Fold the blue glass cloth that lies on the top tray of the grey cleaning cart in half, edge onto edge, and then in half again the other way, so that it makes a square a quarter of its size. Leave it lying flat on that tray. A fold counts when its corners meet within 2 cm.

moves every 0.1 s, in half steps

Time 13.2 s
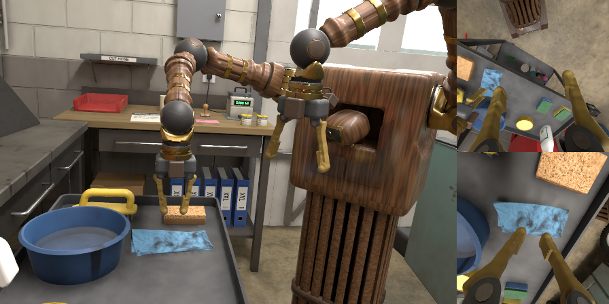C515 R477590446500600500599500517026e479502518 L539550423500600500580499440100e607459439

hold
hold
hold
hold
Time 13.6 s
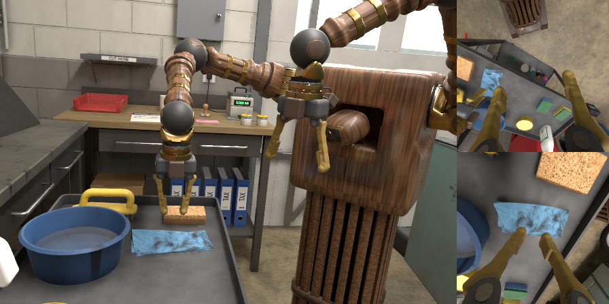C515 R477590446500600500599500517026e479502518 L539550423500600500580500440100e607459439

hold
R501498506
Re502522478
hold
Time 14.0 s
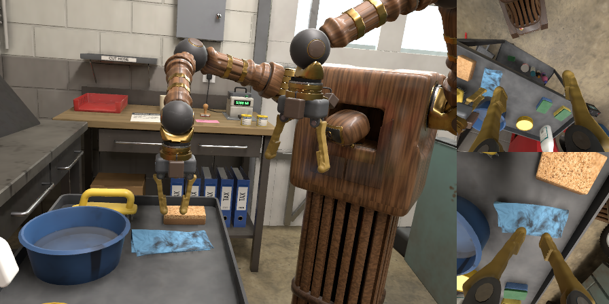C515 R477590446500600500599500517026e479502518 L539550423500600500580500440100e607459439

hold
hold
hold
R495500506498514500500
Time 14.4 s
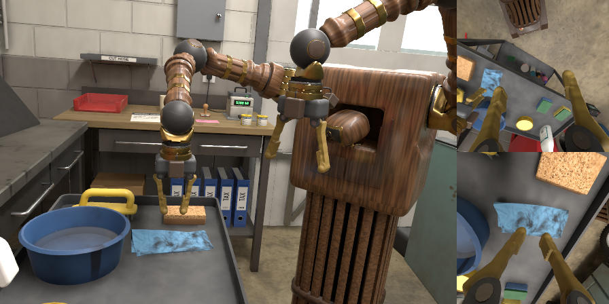C515 R477590446500600500599500517026e479502518 L539550423500600500580500440100e607459439

R487502507498532498500
R477506512496554496500
R471508513497570494500e497528488
R466508515497580494500
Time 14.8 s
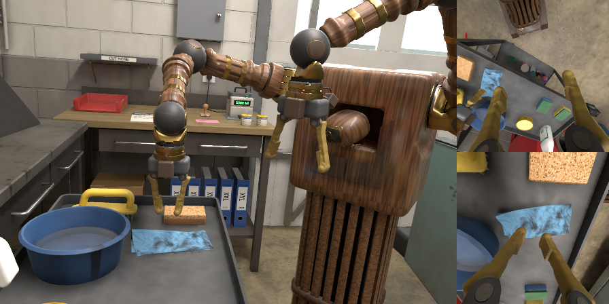C515 R473591447502600498599497488026e478503520 L539550423500600500580500440100e607459439

R464508515495584493500
R464510515495584493500
R464510515495584493500
R464508515495584493500e497526490
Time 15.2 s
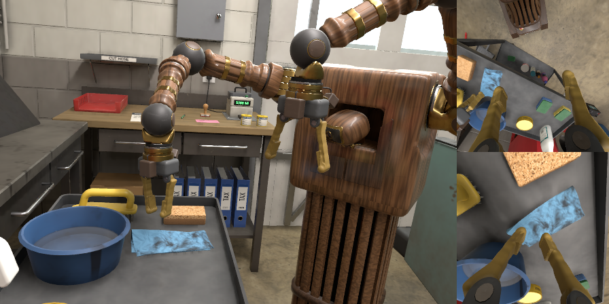C515 R467593449504600493583493444026e477504523 L539550423500600500580500440100e607459439

R469508513495584491500
R471508513495586491500
R471512513495582491500
R465524513493568493500
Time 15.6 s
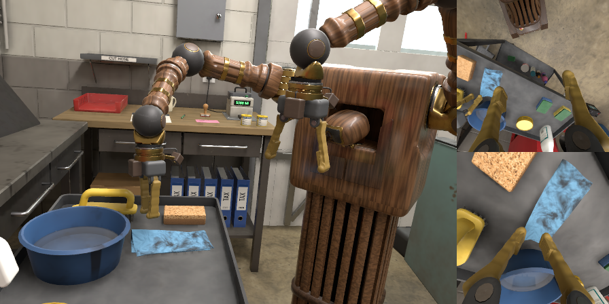C515 R462595450505599488549487414026e476505526 L539550424500600500580500440100e607459439

R461538512493550493500
R469550509492530495500
R486554503
R498552498
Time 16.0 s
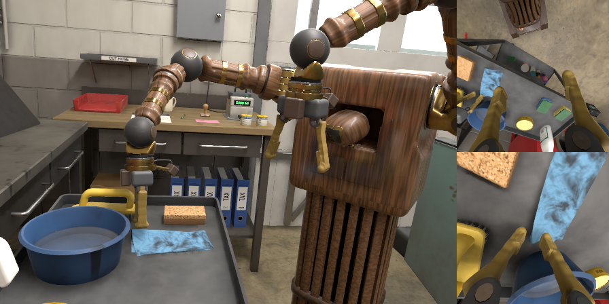C515 R457603451506598484532483407026e476509526 L538550424500600500580500440100e607459439

R504544496
R504530498
hold
hold
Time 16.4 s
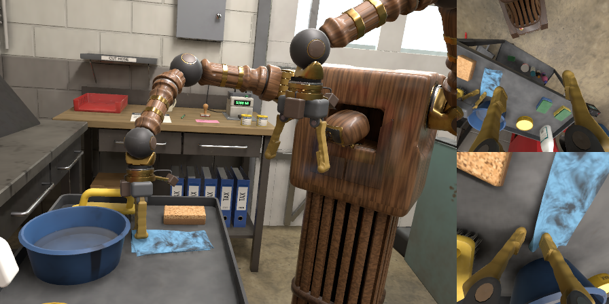C515 R457608450506598483532482407026e476512523 L539550423500600500580500440100e607459439

hold
hold
R503496506502500502474
Re502528474
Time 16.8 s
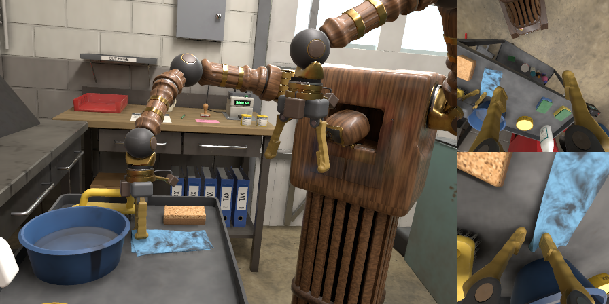C515 R457608450505598484532483407022e476512523 L539550423500600500580500440100e607459439

R504496504
R502498504500500500500
hold
hold
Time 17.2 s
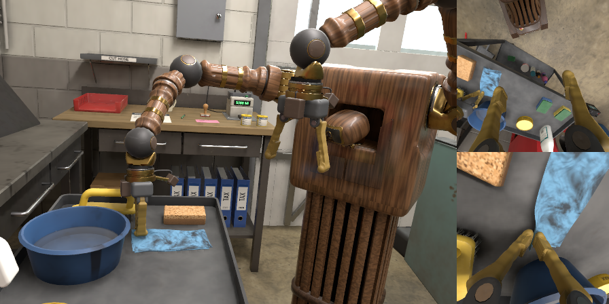C515 R457608450505599484533483407002e475513524 L539550424500600500580500440100e607459439

hold
R501498506
R501498510496502500500
R499496514492508499500
R498496518486512497500
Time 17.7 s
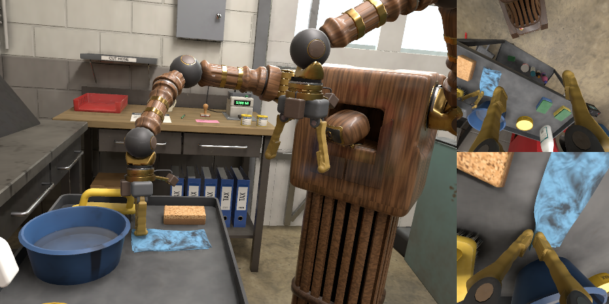C515 R457608451506598482531481407002e475513526 L539550423500600500580500440100e607459439

R496494522484514497500
R496496520484512497500
hold
hold
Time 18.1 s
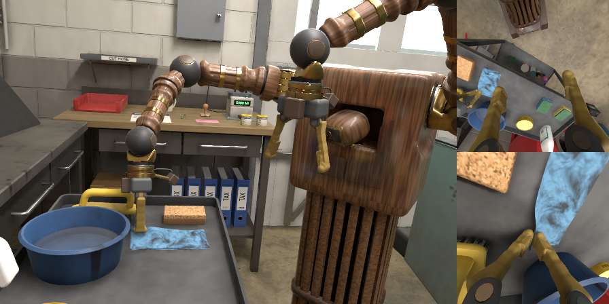C515 R456608453506596474525473407002e474514532 L539550424500600500580500440100e607459439

hold
hold
hold
R504492504500502500524
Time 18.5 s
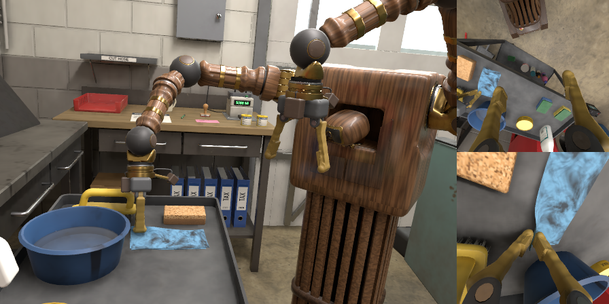C515 R456608453506596473524472407003e474514532 L539550424500600500580500440100e607459439

R503484506
R501468510
R503452514
R513434513502498500500
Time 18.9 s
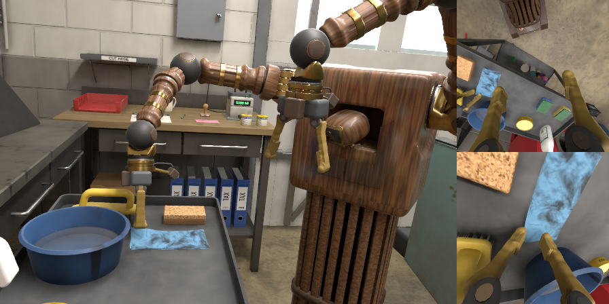C515 R456603454506596473523472407026e474512534 L539550423500600500580500440100e607459439

R527424511502492502500
R534436505503470506500
R532458503507448511500
R530478501509430513500e502508452
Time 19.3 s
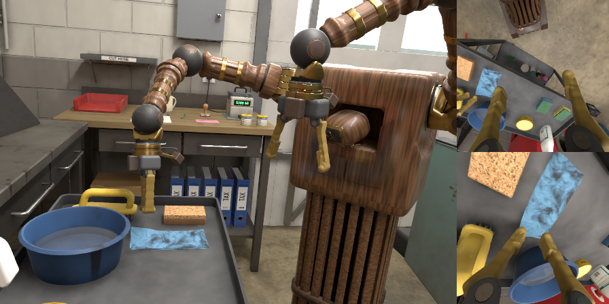C515 R461594454507597476540475412026e475506537 L539550424500600500580500440100e607459439

R528486499511420513500e503512444
R530488497511416513500e503514440
R530490497511416515500e504514436
R530490497511416515500
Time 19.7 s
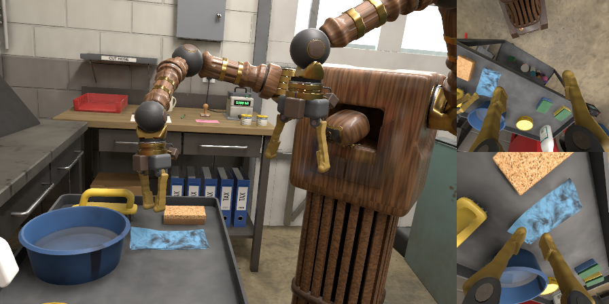C515 R465593453509599485577484438026e475506533 L539550424500600500580500440100e607459439

R533490495511416515500
R533490495511418515500
R535490495511418515500
R533490495509420515500e509508441
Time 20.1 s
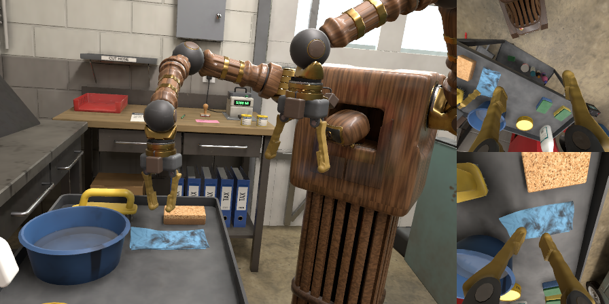C515 R470591452505600494598494479026e476504528 L539550423500600500580499440100e607459439

R531490495509424513500
R524492496507436511500
R520492498507450509500
R514494501503468506500
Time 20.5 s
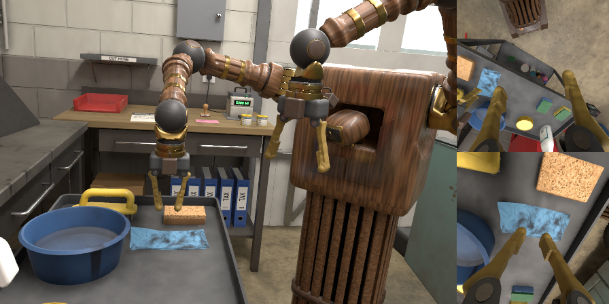C515 R474590451500600499599500514026e477503524 L539550423500600500580500440100e607459439

R508496503
hold
hold
hold
R501518510500502500540
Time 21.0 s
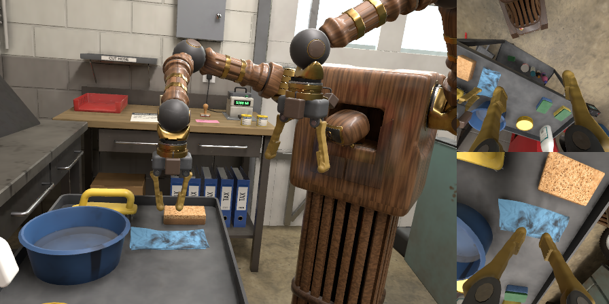C515 R474590451499600500598501518026e477502523 L539550423500600500580500440100e607459439

R501538516500502500540
R500562526502502500539
R499574528502502500500e496554478
R500576526e496558476
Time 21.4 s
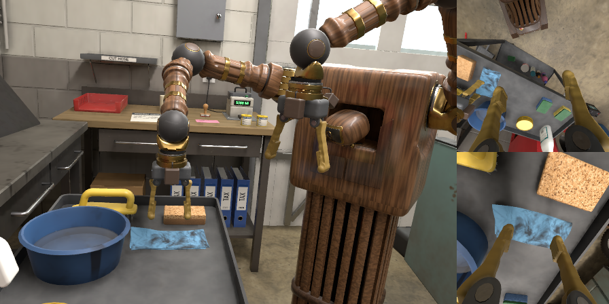C515 R474598453500600500598500517068e477506523 L539550423500600500580500440100e607459439

R500570520e499556472
R501554512e503542466
R501540508
R504522504
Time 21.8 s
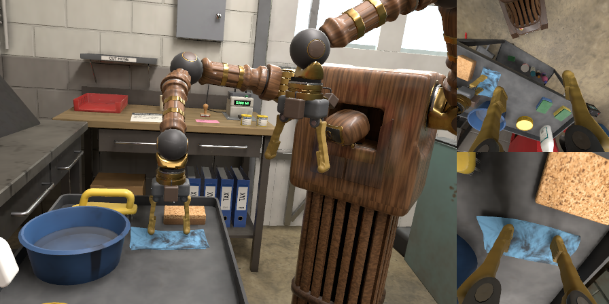C515 R474608455500600501599500517068e476511522 L539550423500600500580499440100e607459439

R502510504
hold
R502504504500500500500
hold
hold
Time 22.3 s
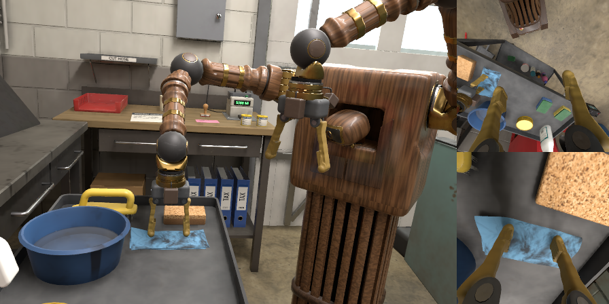C515 R474609455500600500599500517068e476512522 L539550424500600500580500440100e607459439

R502504504500500500490
R502506504500500500490
R502506504500500500490
R501506506500500500490
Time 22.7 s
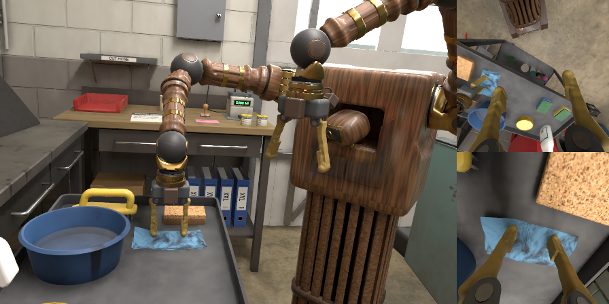C515 R473609455500600500599500517052e476512522 L539550424500600500580500440100e607459439

R501506506500500500490
R503506506502500500490
R503506506502500500490
R503506506502500500490
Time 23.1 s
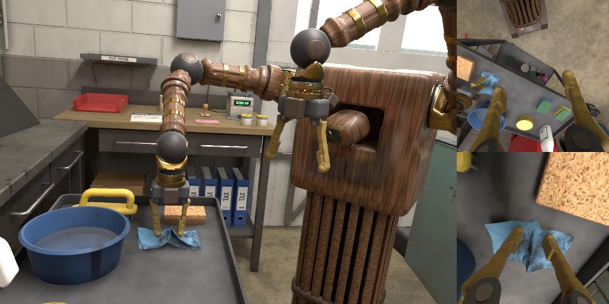C515 R474609455500600500599500517033e476512522 L539550424500600500580500440100e607459439

R501506506500500500490
R501506506500500500490
R501506506500500500490
R502504504502500500490
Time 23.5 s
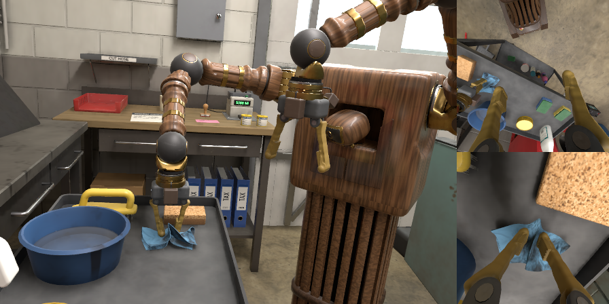C515 R473609455500600500599500517014e476512522 L539550424500600500580500440100e607459439

R504504504502500500491
R504502504502500500495
hold
hold
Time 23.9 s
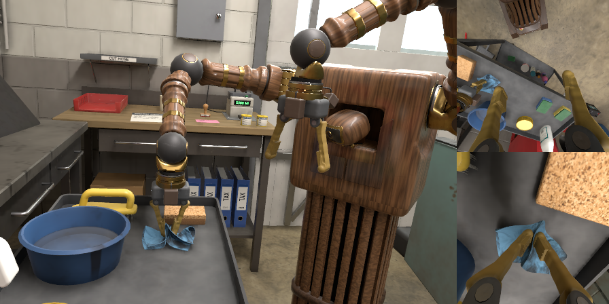C515 R474610455500600500599500517003e476512521 L539550424500600500580500440100e607459439

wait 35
R501504506
hold
hold
hold
hold
R502484504508502501500
R502464504516502503500
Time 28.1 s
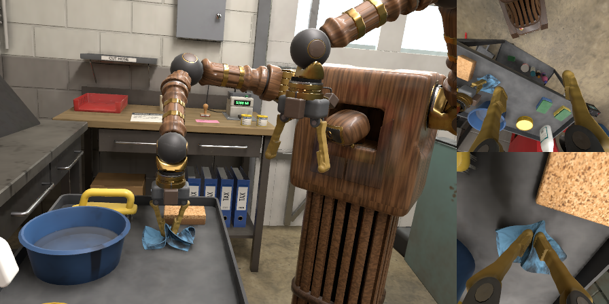C515 R473610455500600501599500517003e476512521 L539550424500600500580500440100e607459439

R496442500529502509500
R492430497537500515500
R488436495537500515500
R486446495533500515500
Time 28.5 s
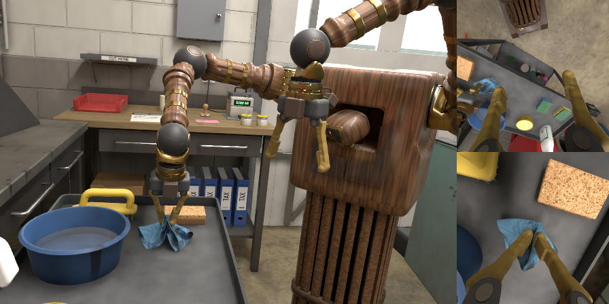C515 R472600454494598518599503517003e480506513 L539550423500600500580500440100e607459439

R484456497527502515500
R482458496525502516500e533514425
R474458494526502520500e537520421
R469460491528504523500e542528417
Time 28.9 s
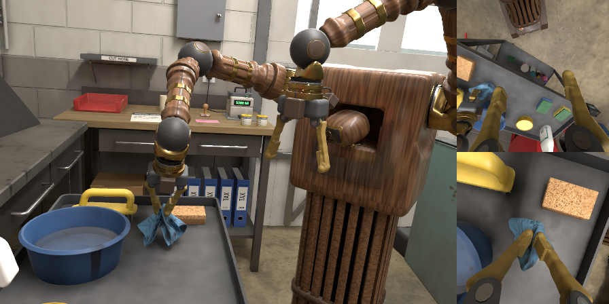C515 R469594453486594532598509516003e484504505 L539550424500600499580499440100e607459439

R474470494522502520500
R486482499
R496490504
hold
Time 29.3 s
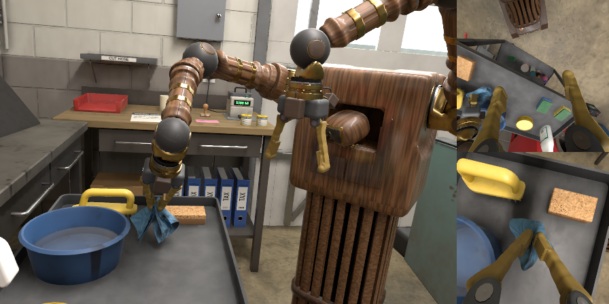C515 R466590452479589541597515517003e487504499 L539550423500600500580500440100e607459439

R500496504
hold
hold
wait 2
R503500506497504514500 L510480501
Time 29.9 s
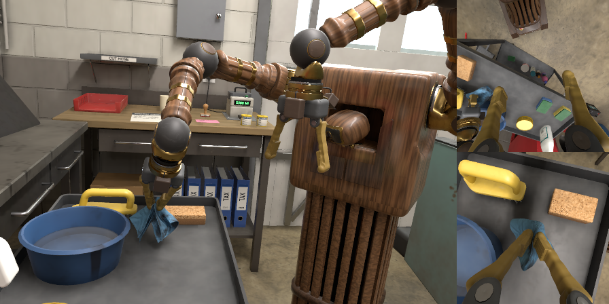C515 R465590452479589541597516517003e487504499 L539550423500600500580500440100e607459439

R503500506496510526500 L516462497
R505500509494512540500 L527438492
R507498509494516548500 L533422489
R507500511491516551500 L537412487
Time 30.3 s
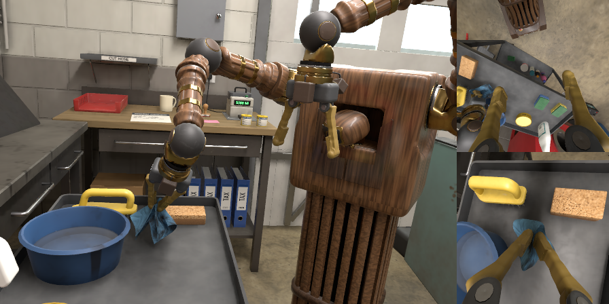C515 R466590453463584541593536509003e489501497 L542541422500600500580500440100e612455440

R507498511491516553500 L537410485
R507500513491516553500 L535416487
R507498511491516551500e535524447 L533426489
R507498509492514547500e533532449 L525442492
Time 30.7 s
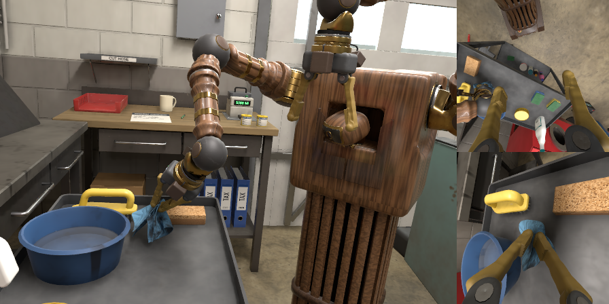C515 R466591454444572541579562499003e494499491 L548528419500600500580500440100e621451441

R505498509494512542500 L518458496
R503498508495508528500
R503498506499506516500
hold
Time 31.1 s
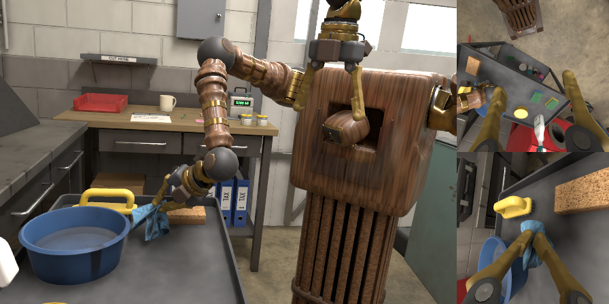C515 R467591454435564542568573494003e498500487 L549524419500600500580500440100e623450441

hold
R502498504500500500500
hold
hold
L504498504
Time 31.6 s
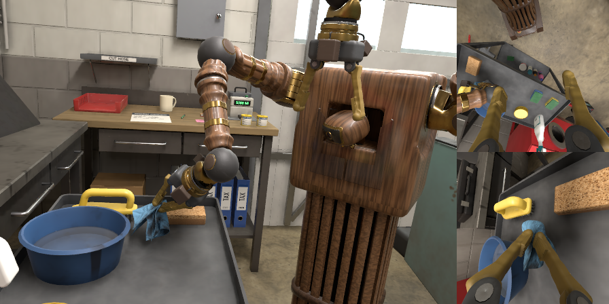C515 R467591454435563542568573494003e498500487 L549524419500600500580500440100e623450441

L503496506
hold
hold
L504498504
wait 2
